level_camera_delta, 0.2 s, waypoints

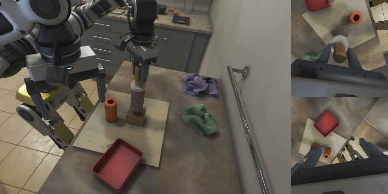R -134 275 274, 0 100 0, -86 0 -51, 110. L 7 333 492, 0 100 0, -53 0 85, 45. Base. Camera 572, 6 66 75, 100 -8 0

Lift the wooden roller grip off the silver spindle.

R500500500 L499500500500554500500 B500500500
